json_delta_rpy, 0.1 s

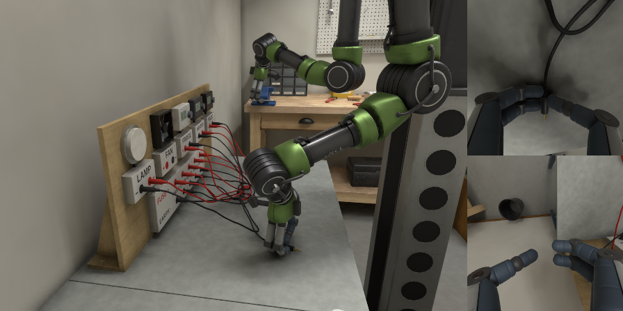R 383 -461 1042, 21 0 -98, -1 100 0, 20, tips 0 -19 130, 12 18 131, -12 18 131. L 229 237 799, -6 0 -100, -39 -92 3, 4, tips 0 10 126, 12 -11 129, -12 -11 130. Base. Camera 225 874 1252, 18 -93 -33, -98 -18 -2

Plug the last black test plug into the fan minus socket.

{"left": {"position": {"x": -0.3, "y": -0.1, "z": 3.6}, "grip": 0.00}}
